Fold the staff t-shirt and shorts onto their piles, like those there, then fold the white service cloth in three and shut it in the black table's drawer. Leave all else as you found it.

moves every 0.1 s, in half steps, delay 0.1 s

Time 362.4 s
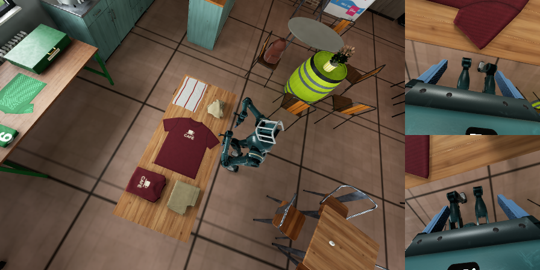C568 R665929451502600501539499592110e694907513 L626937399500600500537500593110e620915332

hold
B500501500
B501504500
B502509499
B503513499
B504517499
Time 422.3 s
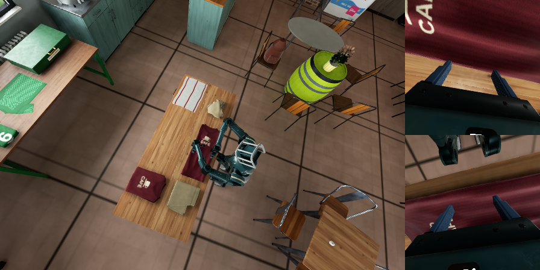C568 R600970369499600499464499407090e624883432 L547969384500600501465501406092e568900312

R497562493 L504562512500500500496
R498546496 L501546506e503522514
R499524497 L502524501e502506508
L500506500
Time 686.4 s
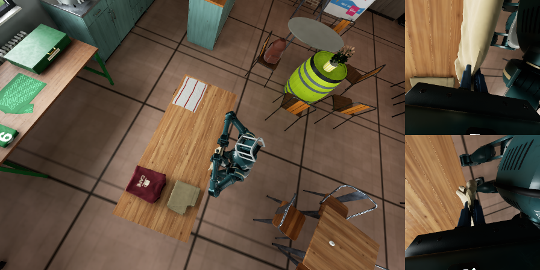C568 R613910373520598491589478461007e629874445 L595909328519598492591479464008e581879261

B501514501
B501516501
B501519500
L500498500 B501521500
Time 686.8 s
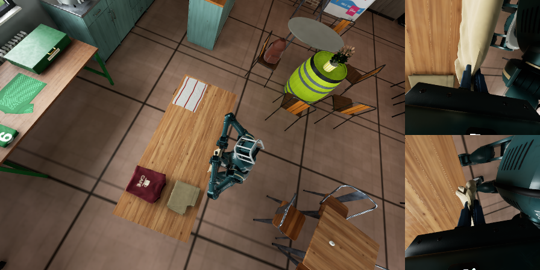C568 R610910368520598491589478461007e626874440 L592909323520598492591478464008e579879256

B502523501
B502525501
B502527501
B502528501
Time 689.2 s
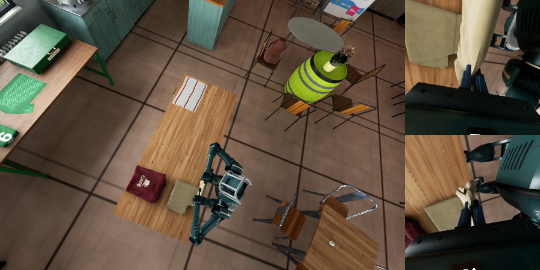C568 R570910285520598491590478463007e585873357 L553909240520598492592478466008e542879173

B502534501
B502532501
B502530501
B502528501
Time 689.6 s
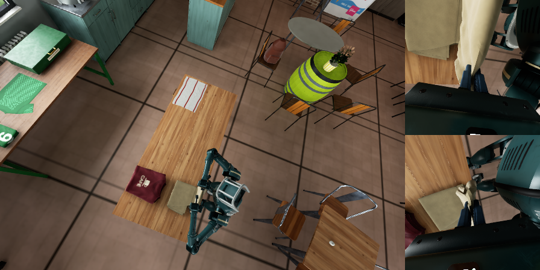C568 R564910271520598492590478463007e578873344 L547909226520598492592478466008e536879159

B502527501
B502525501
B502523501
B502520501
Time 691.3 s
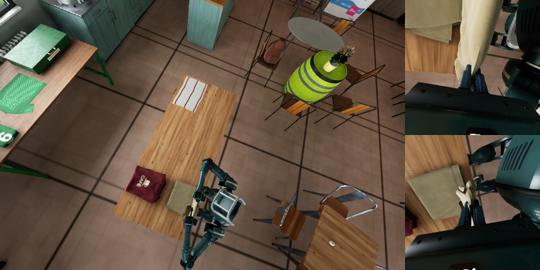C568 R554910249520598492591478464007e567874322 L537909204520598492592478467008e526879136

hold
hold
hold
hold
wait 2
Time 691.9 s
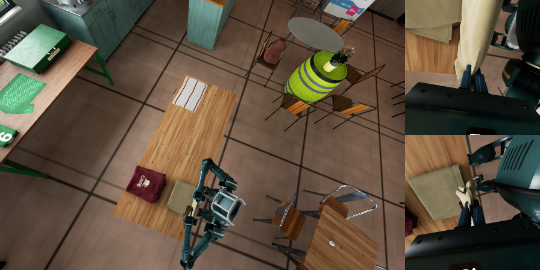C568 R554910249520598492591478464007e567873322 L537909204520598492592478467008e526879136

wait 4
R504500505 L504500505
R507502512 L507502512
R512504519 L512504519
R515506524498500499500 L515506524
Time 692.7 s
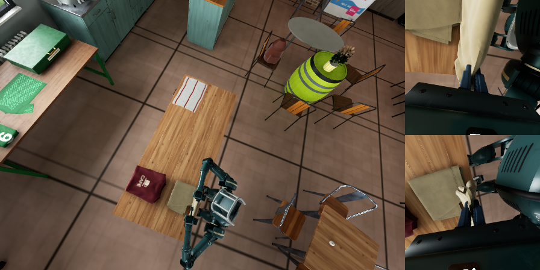C568 R555911251520598492591478464007e568874323 L538910206520598492592478467008e526879137

R516506527 L516506527
R516506527 L516506527498502499500
R516506527 L517506525
R516504527499500497500 L517506525
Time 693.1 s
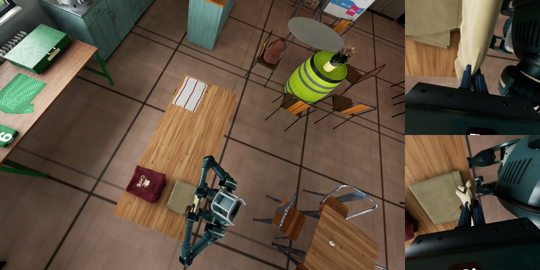C568 R558912257520597491591478464007e571876329 L542911211520598491592478466008e524877143

R516504527 L517506525
R516506527 L517506525
R515504521 L513504520
R509504515498498499500 L509504515499500497500e500490514
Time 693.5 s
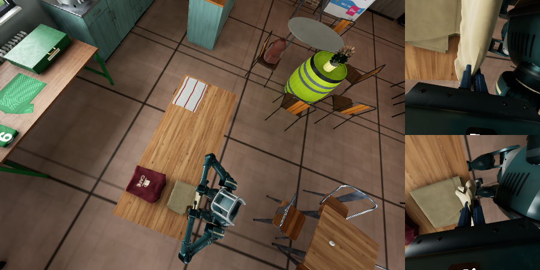C568 R562913262521597490590477464007e575878334 L545913217520598491592478466008e522875148

R499510509498498496500 L501510510
R491518506499500494500 L490518508498500496500
R483528508497502493500 L481530507497500493500
R476536511495500492500 L476538508496500491500
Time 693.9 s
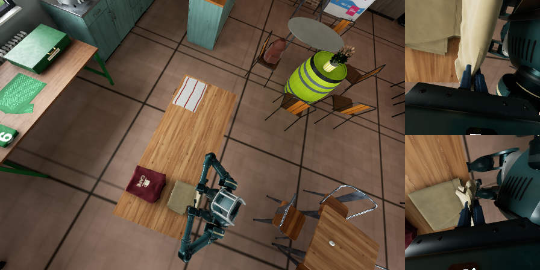C568 R561916264524597490590474465007e576881337 L545916219523597490591475467008e522874150

R471540512496500491500 L474540512496500491500
R470538510496500491500e491526504 L471538512496500491500
R470536510496500491500e492524505 L469536511496500491500
R469534511496500491500 L469534511496500491500
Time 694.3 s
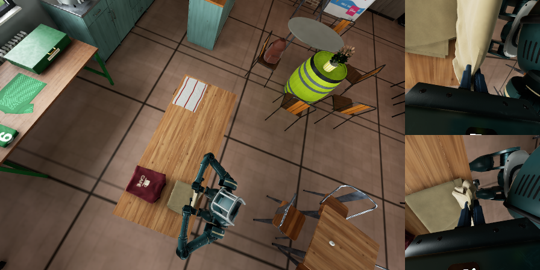C568 R555925267530594486588467466007e574887338 L539924221530595488589468467008e518880153

R468534513496500491500 L469534511496500491500
R468534513496500491500 L466534512496500491500
R466534512496500491500 L466534512495500490500
R466534512496500491500 L466532512496500491500
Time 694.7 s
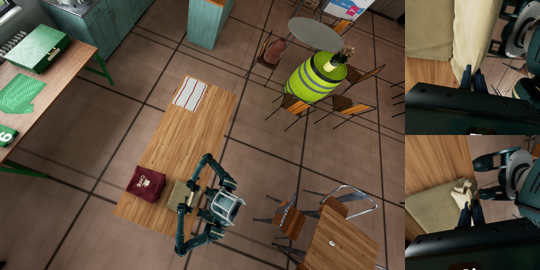C568 R548933269537591484585460467007e571894338 L532932224537592485586460468008e514885156

R466534512496500491500 L466534512495500492500e490516520
R467534510495500492500 L466534512497500493500e490514522
R467536510497500493500 L468534513497500493500
R466536512497500493500 L466534512497500493500
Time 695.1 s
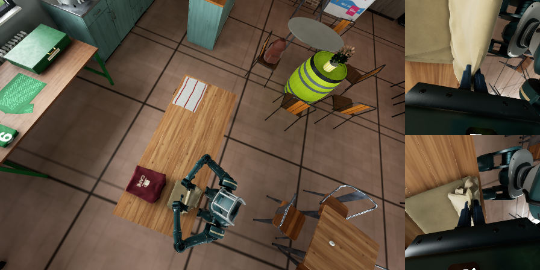C568 R542939272543589481583454468007e568899337 L525939226542589482584455469008e512890161

R466536512497500493500 L467536510497500493500
R468536513497500493500 L466536512497500493500
R468534513497500493500 L466534512497500493500
R466534512497500493500 L466534512497500493500
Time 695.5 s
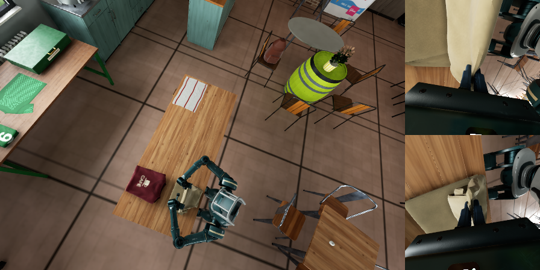C568 R534947274547586480580449469007e565905334 L518946229546586481581450470008e509895166

R467536510497500493500e484506480 L466536512497500493500
R467534510499500494500e483494478 L466536512499500494500
R466532512498500496500e482500477 L468534513499500494500
R465534511498500496500e483518478 L468534513498500496500
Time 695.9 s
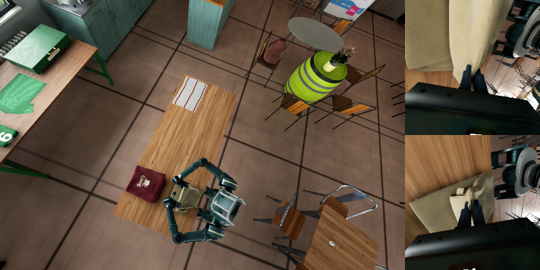C568 R527955277551583478577444470007e562906330 L511954232551584479579445471008e508901172

R466536512498500496500e483526475 L466536512498500496500
R466536512498500496500e482520472 L467538510498500496500
R466536512 L467538510498500496500
R466534512499500497500 L466532512499500497500
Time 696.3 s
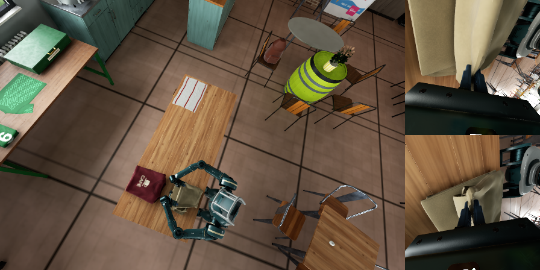C568 R519964280554581476576441471007e558911324 L503963234554581477576442473008e507906179

R466536512500500496500 L466536512499500497500
R464534512499500497500 L464536512499500497500e505518548
R463534514499500497500 L463534514
R463532514 L463528514
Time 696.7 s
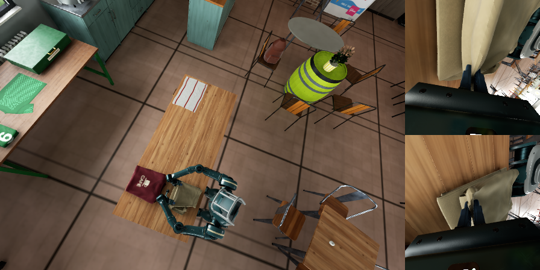C568 R511971282556579476574439472007e554915316 L495970237556580477575440473008e508911189

R467524510500500500500 L470524510
R477516507 L477516507
R488510504 L488510504
hold
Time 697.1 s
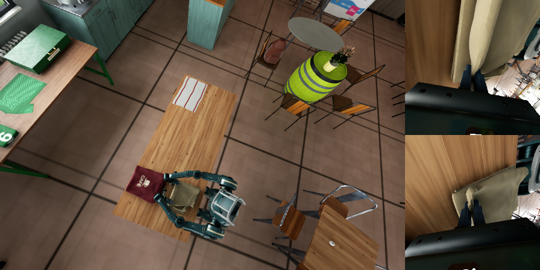C568 R505976284557579476574438472007e549919302 L489975239556580477575440473008e510915199

hold
hold
R498500503500500500507 L497500501498500499506
R498500503502500501514 L497500501500500500514
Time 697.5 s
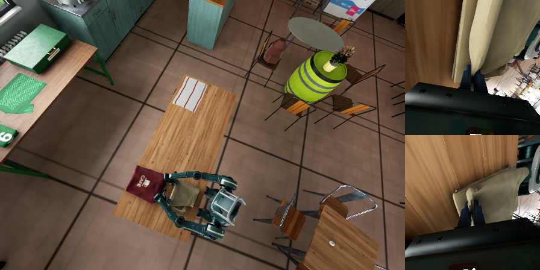C568 R505976284557579476574438472007e549920300 L489975239556580477575440473008e511916200

R498500503502502501505 L497500501499500502505
R499496502499502502504 L497496501499500502504
R499494502499500502500 L499494502
R498494503502500501509 L496496502500500500513
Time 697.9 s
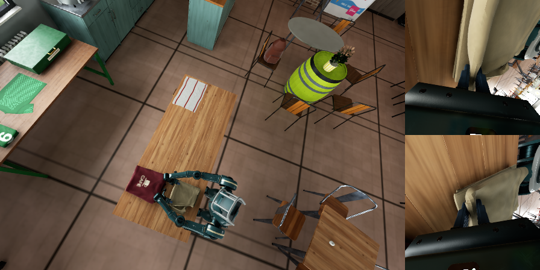C568 R505975285556579475574439472018e549919301 L488975239555580477575440473014e511916201

L496496502
R501498503500500500500 L497498498
R505498518 L491498485
R511498535 L484498466
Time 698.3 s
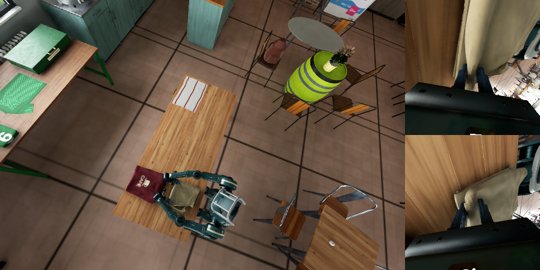C568 R505975286556580476574439471027e549919302 L487974239555580477575440473027e511916201

R517494556 L472494447502502501500
R521488568501498503504 L465488435502500504504
R518480557501492510500 L471478446501494510500
R515470536498486518510 L483470463498490515506
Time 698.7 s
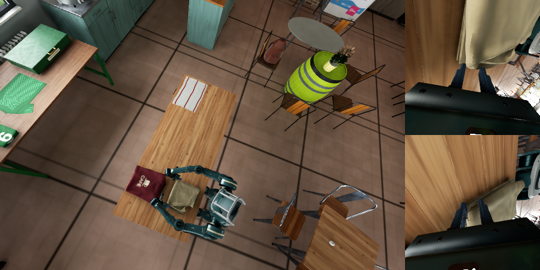C568 R509973298554581477576441472031e553917314 L481972227554581478577442473031e509914193

R516458520496482521500 L496458473498486518500e495452430
R517448513496478521505 L505448477499484521505e498442425
R520444506496476521500 L512444481500484522500e504442427
R521442501496478521504 L514444485499484521504e509450437
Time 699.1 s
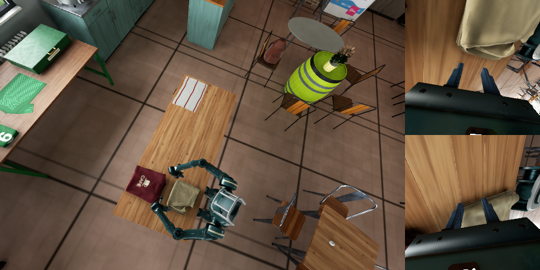C568 R512963302544588482587453485042e560909328 L481962222543588482587454482042e507905179

R522446500494476520500 L515446488500484519500e511458445
R520452498496474517503 L515452491501484517503e511468453
R520458498499472513500 L517456492501486513500
R521460497497470512503 L519460493501488510503
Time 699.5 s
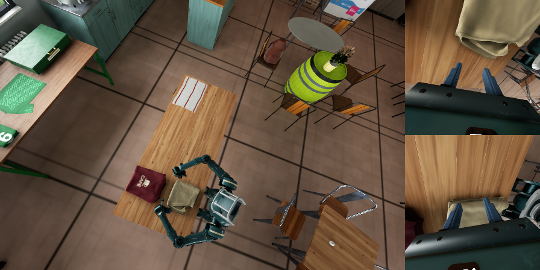C568 R516952302534593487594467504049e568902337 L484951219532594487594467493049e509895166

R524460496498470511500e522464514 L519462493501488510500
R524460496498470511503e523458512 L519462493502486511503
R525462494498470511500e523466512 L519460493502488511500
R525464494498470511500 L520462494501488510503
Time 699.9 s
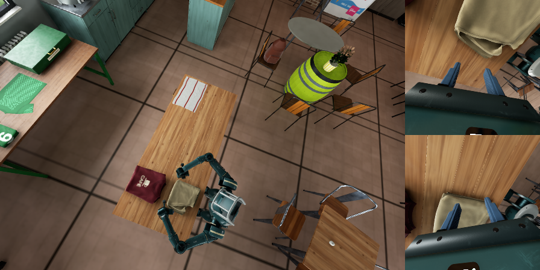C568 R521943301527596493593475526055e573895340 L488943218525596491597475502055e512890158

R526464493498470511500 L520464494501488510500
R526464493498470511505 L520464494502488511503
R529466492498470511500 L521464492502488511500
R529466492500470512503 L523466493502486511500
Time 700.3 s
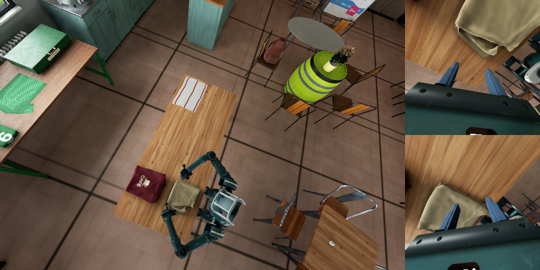C568 R526936299521598497588483545060e578891343 L492935216518598494598482509061e515886152

R530468490500470512500 L524468496502486511500
R531468489498470511503 L524468496502488508505e517478480
R531470489498470511500 L524472496502488508500
R534474488498470511503 L525474494502488511503
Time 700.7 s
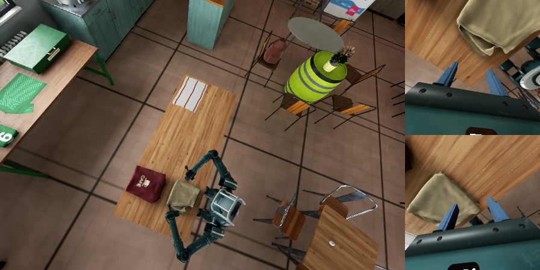C568 R534928296511599500575492566066e583888346 L498927215510599497598491520066e519882147

R535476486498470511500 L526476493502488511500
R533478485499472509500 L527476496501488510500
R527482487500478507500 L523482498500490507500
R520488491498484506500 L517488499501494506500
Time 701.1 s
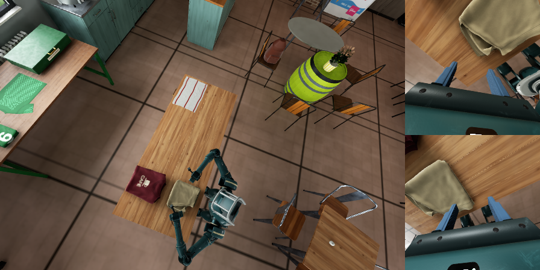C568 R541923293503600501559497581069e588887349 L503922214502600499596499529069e522879143

R510494495498490503500 L508494498501496503500
L503498499500498500504
L500500500500500500500
L500500500500500500497
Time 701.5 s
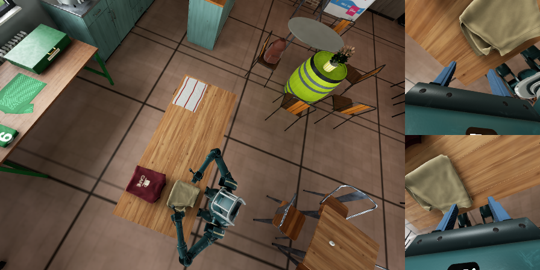C568 R543921292501600500554499584069e590887350 L505921214500600499595500531073e523878142

L500500500
hold
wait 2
B500499500
B500498500
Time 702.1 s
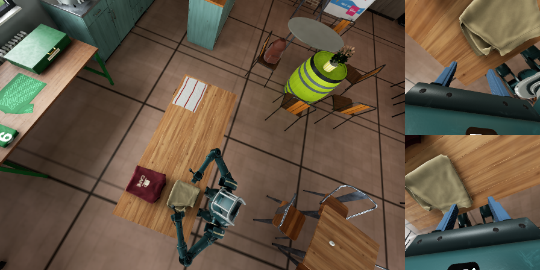C568 R543922292501600500554499584069e590887349 L505921214500600499595500531070e523878142

B500497500
B500496500
B499495500
B499493500
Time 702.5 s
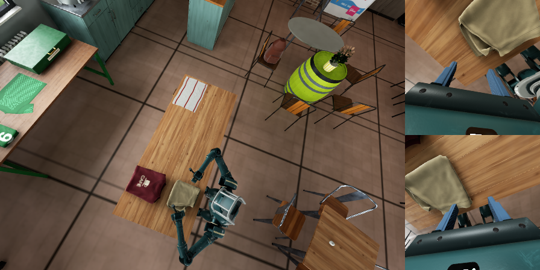C568 R544922294501600500554499584069e590887351 L506921215500600499595500531070e524878143

B499492500
B500492500
B500491500
B499490500
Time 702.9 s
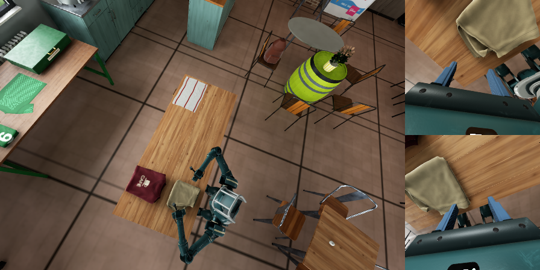C568 R545922297501600500554499584069e591887353 L507921218500600499595500531070e525878146

B499489500
B499488500
B499487500
B499486500
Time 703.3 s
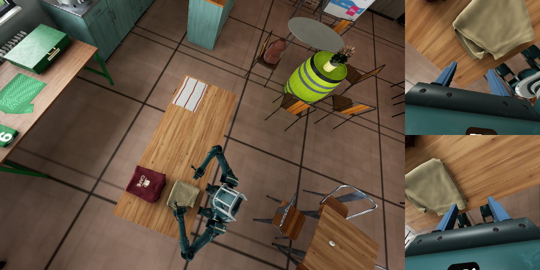C568 R547922301501600500554499584069e593887358 L509921223500600499595500531070e527878150

B499484500
B499483500
B498483500
B498483500
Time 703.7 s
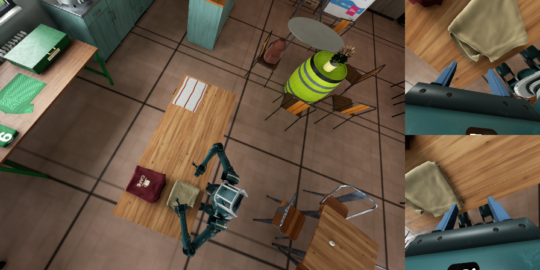C568 R550922308501600500554499584069e596887364 L512921229500600499595500531070e530878156

R500500500 B498481500
B499480500
B499479500
B498478500
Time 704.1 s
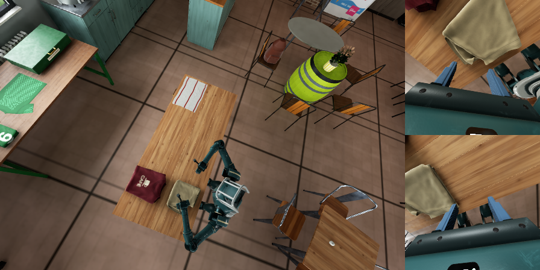C568 R554922315501600500554499584069e600887371 L516921237500600499595500531070e533878164

B498477500
B498477500
B498476500
B498475499
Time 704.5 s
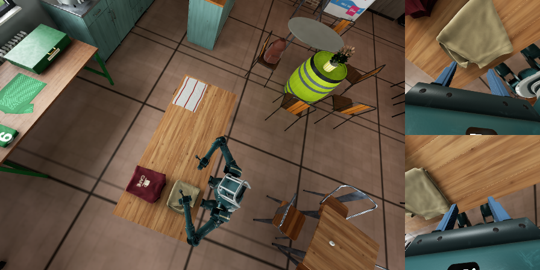C568 R558922324501600500554499584069e604887380 L520921246500600499595500531070e538878173

B498474499
B498473500
B498472500
B498471500
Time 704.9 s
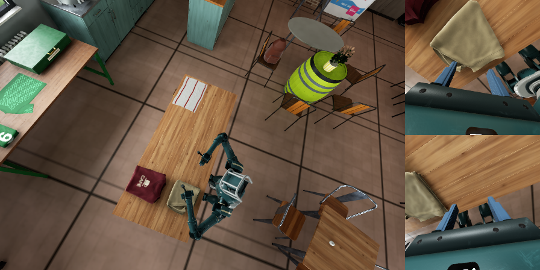C568 R563922335501600500554499584069e609887391 L525921256500600499595500531070e542878183

B498471500
B498471500
B498470500
B497468500
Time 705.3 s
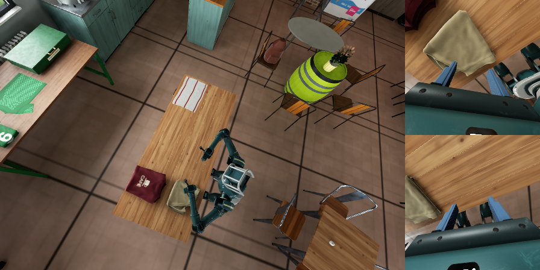C568 R568922346501600500554499584069e614887402 L530921268500600499595500531070e547878195

B497468500
B497467500
B498467500
B498466500
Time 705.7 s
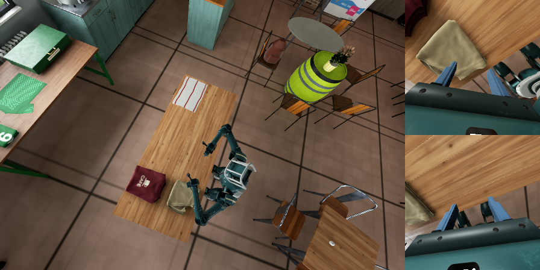C568 R574922359501600500554499584069e620887415 L536921281500600499595500531070e553878207

B497465500
B497465500
B497464500
B497464500
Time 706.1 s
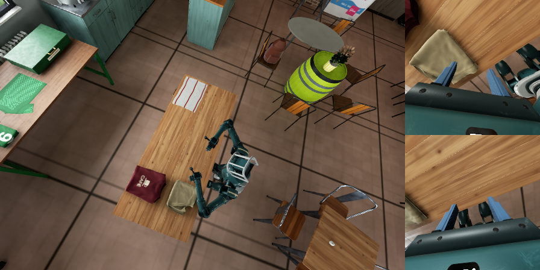C568 R581922373501600500554499584069e626887429 L543921295500600499595500531070e560878221

B497464500
B497463500
B497462500
B497462499
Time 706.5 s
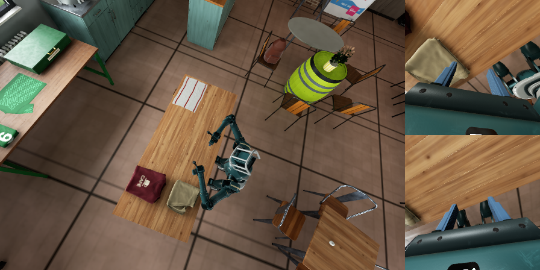C568 R587922388501600500554499584069e633887443 L549921309500600499595500531070e567878236

B497462499
B497461500
B497461500
B497460500
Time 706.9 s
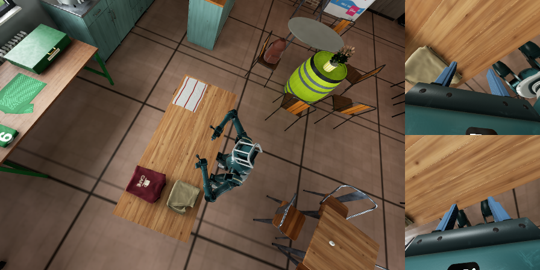C568 R594922403501600500554499584069e640887458 L556921325500600499595500531070e574878251

B497460500
B497460500
B497459500
B497459500
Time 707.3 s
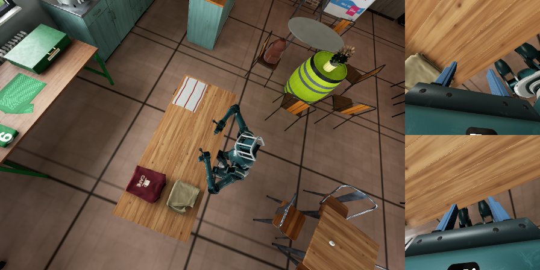C568 R602922419501600500554499584069e648887474 L564921341500600499595500531070e581878267

B497459500
B497459500
B497459500
B497459500
